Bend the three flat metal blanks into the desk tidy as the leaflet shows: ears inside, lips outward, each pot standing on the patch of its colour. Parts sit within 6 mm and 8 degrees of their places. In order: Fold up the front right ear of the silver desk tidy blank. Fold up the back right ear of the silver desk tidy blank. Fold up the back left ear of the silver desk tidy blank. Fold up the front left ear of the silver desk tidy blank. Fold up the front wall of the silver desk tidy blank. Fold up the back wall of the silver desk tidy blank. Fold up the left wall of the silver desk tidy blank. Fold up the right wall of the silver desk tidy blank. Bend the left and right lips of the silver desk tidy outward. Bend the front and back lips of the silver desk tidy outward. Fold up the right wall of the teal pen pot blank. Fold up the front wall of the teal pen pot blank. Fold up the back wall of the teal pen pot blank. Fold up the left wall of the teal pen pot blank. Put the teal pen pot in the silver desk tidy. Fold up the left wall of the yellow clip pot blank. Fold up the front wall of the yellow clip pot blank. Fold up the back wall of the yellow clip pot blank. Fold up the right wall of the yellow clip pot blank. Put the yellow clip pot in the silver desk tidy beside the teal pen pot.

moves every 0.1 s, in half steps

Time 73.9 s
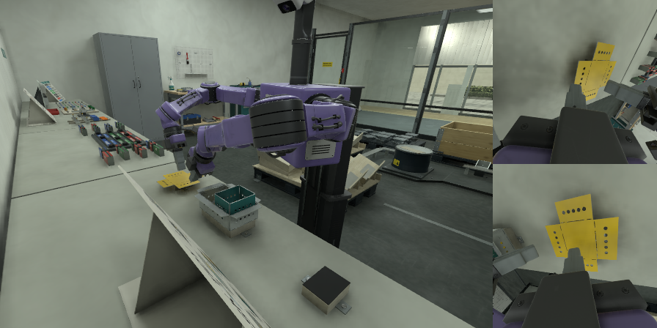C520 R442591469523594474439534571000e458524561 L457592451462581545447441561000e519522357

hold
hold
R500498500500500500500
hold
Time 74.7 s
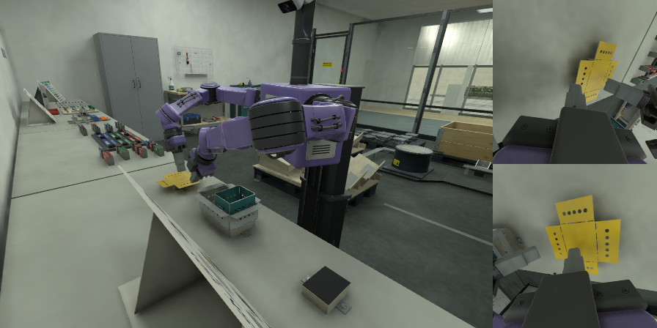C520 R442593469523594473439535570000e458524561 L458594451461581544447441561000e518522357

R518548489e496530497 L500566512
R509538494 L483560523
R502534498 L478538526
R500534500 L481516523
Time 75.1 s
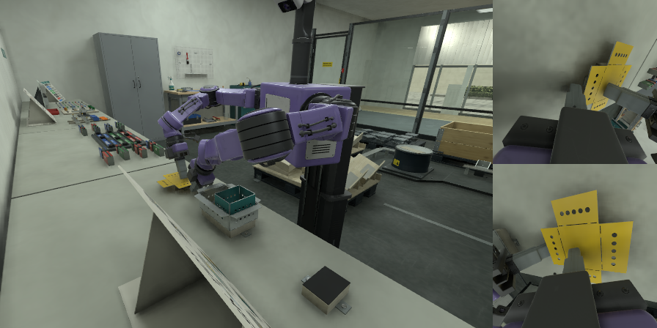C520 R444599467524593472439537570000e457528560 L456604455461581544447442561000e513528361

R502532502 L489492514
L490476508e498490502
L486464509e497484504
L478450516
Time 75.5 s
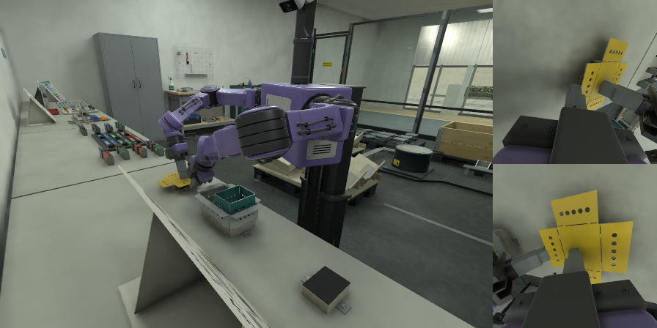C520 R444599467524593471439537570000e457529560 L455601456462582543446442562000e512527363

L473450525
L465458532
L465472532
L468484528
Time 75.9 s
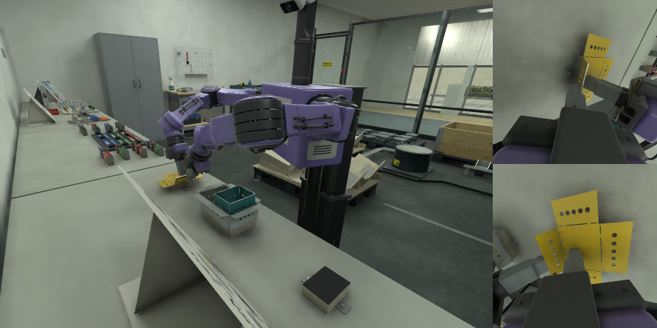C520 R444599467524593472439537570000e457529560 L452594460462582543446442562000e509523366

L473492525
R502530502 L478496518
hold
L486500507
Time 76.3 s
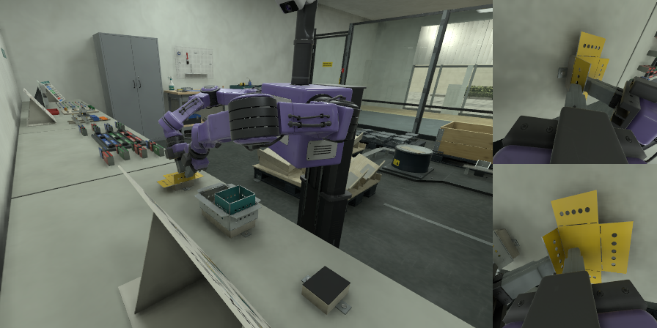C520 R444599467524593471439537570000e457529560 L450593462462582543446442561000e507522368

R502530502500500498500
hold
L489500504
hold
hold
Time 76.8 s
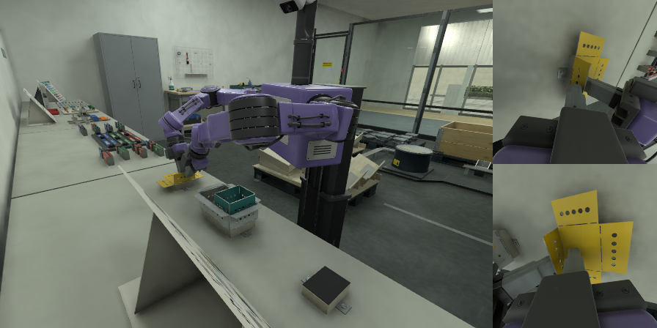C520 R444599467524593471439537570000e457529560 L450593462462582543446442561000e507522368

L500496492
L516494483504500503500
L547498499509500508500e530516463
L574512527514502511500e522542472
